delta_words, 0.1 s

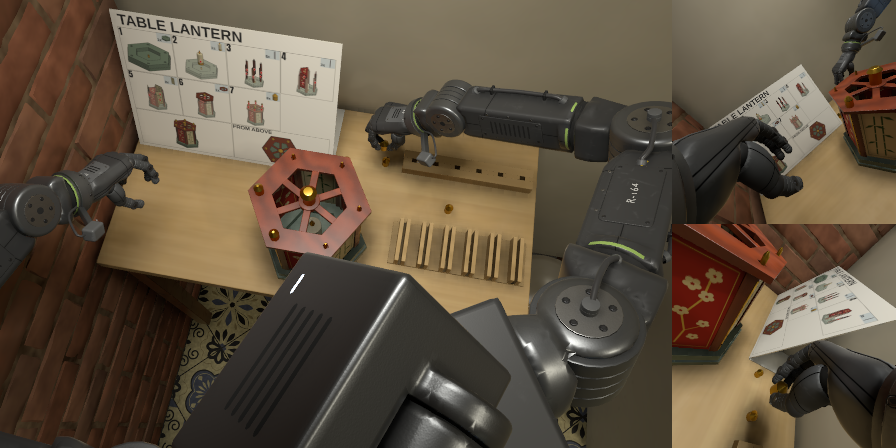R 89 933 501, 0 100 1, -91 -1 42, 10, tips 12 27 104, 21 48 105, 5 51 105, -8 34 53, -18 33 49. L -308 803 351, 27 96 5, -37 15 -92, 30, tips 13 -17 105, 20 -60 106, 5 -60 105, -8 -34 56, -18 -33 50. Base. Camera 1063, 0 94 34, 100 0 0

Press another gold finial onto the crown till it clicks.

R left 10 up 59 near 60 tipnear 1 ccw 19 close 4t500502499i500498499m500499500r500500500l500500500 L right 0 close 1t500500500i500500500m500499500r500500500l500500500 B500500500
